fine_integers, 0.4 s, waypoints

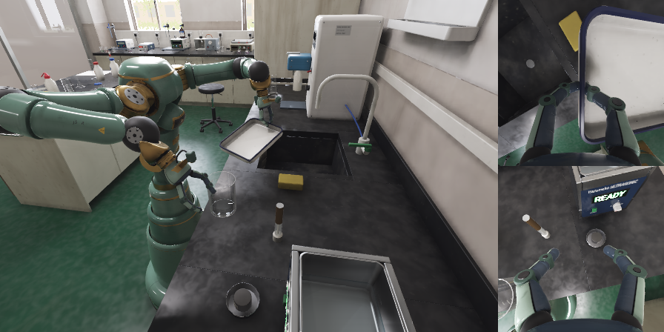R 352 -425 1060, 68 -12 -72, -18 -98 0, 47, tips 0 -29 96, 0 29 97. L 434 2 1042, 22 -15 -97, -56 -83 0, 0, tips 0 4 95, 0 -4 96. Camera 504 -771 1378, -15 82 -55, 99 17 -1
35178,-42479,106035,28431,-2521,11452,4741,0,-2901,9595,0,2930,9654,43424,154,104222,29031,-8901,3855,0,0,376,9504,0,-425,9579

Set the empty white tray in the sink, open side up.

35172,-42481,106034,28427,-2521,11453,4771,0,-2965,9599,0,2905,9653,43799,6149,100715,28522,-2430,4432,0,0,-2266,7074,0,2983,5974
